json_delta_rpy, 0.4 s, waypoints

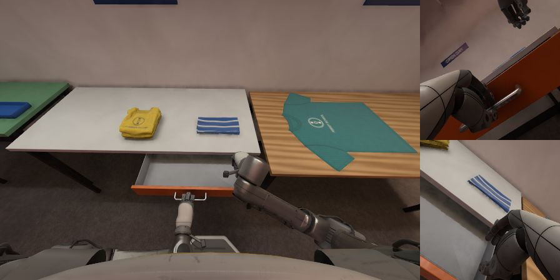R 458 -122 891, 0 0 -100, 100 0 0, 42, tips 14 22 134, 25 80 136, 6 80 135, -12 80 131. L 364 96 741, 67 0 -74, -74 0 -67, 5, tips 17 -41 132, 24 -62 134, 6 -63 134, -11 -64 132. Base. Head 0 50. Camera 131 1 1502, 64 0 -77, 0 -100 0

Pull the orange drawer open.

{"right": {"position": {"x": -0.2, "y": -0.3, "z": 0.1}, "thumb": {"thumb_x": -0.4, "thumb_y": -0.1, "thumb_z": 0.0}, "index": {"index_x": 0.0, "index_y": 0.1, "index_z": 0.0}, "middle": {"middle_x": 0.0, "middle_y": 0.3, "middle_z": 0.0}, "ring": {"ring_x": 0.0, "ring_y": 0.3, "ring_z": 0.0}}, "left": {"position": {"x": -12.6, "y": -0.7, "z": 1.3}, "rotation": {"roll": -0.1, "pitch": 0.0, "yaw": 0.1}, "grip": 0.00, "thumb": {"thumb_x": 4.0, "thumb_y": -33.8, "thumb_z": -18.9}, "index": {"index_x": -2.4, "index_y": 19.0, "index_z": -8.6}, "middle": {"middle_x": 0.2, "middle_y": 7.2, "middle_z": -3.7}, "ring": {"ring_x": 0.0, "ring_y": 6.4, "ring_z": -2.4}}}
